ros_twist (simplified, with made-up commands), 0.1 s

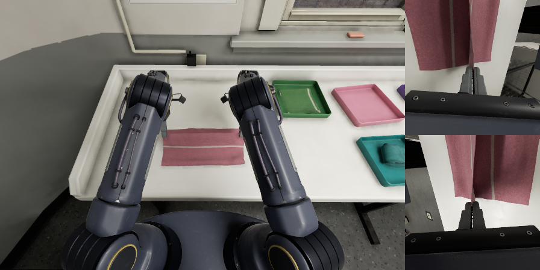R 502 -167 72, -58 4 -82, 82 0 -58, 2. L 501 163 72, -58 -3 -82, -82 0 58, 2. Base. Head 0 56. Camera 46 0 747, 55 0 -83, 0 -100 0

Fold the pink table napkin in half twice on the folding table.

right_twist: {linear: {x: 0.086, y: 0.001, z: -0.081}, angular: {x: 0.00, y: -0.08, z: 0.00}}
right_gripper: {position: 0.000}
left_twist: {linear: {x: 0.088, y: 0.004, z: -0.075}, angular: {x: 0.01, y: -0.16, z: 0.01}}
left_gripper: {position: 0.002}
cmd_vel: {linear: {x: 0.000, y: 0.000}, angular: {z: 0.00}}
head: {pan: 0.00, tilt: 0.00}
